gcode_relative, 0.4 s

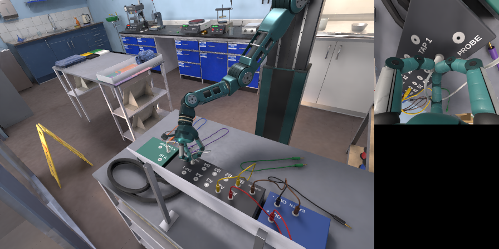R 635 -150 901, 18 25 -95, -98 -5 -19, 5, tips 0 -13 140, 5 3 135, -11 7 140. Base. Camera 1043 224 1503, -59 -54 -60, -59 79 -12

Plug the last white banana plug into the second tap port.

G91 G1 X-0.2 Y0.2 Z-3.8 A0.0 B0.0 C0.0 S8.2
